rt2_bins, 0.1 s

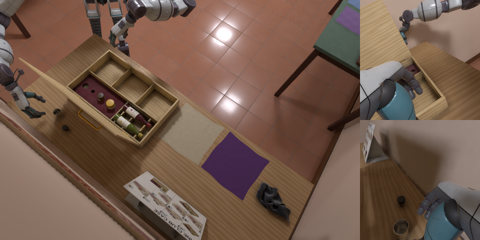R 839 -362 930, -4 49 -87, 99 -7 -8, 57, tips 21 19 153, 30 97 155, 6 97 155. L 472 119 1021, -14 -10 -98, -57 82 0, 59, tips 21 -18 153, 30 -98 154, 5 -98 155. Base. Camera 1560 218 2197, -38 14 -91, 18 98 8

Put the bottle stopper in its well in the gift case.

0 129 129 128 128 128 128 134 128 128 128 128 128 128 128 128 128 128 128 128 128 128 128 128 128 128 128 128 128 128 128 128 128 128 128 128
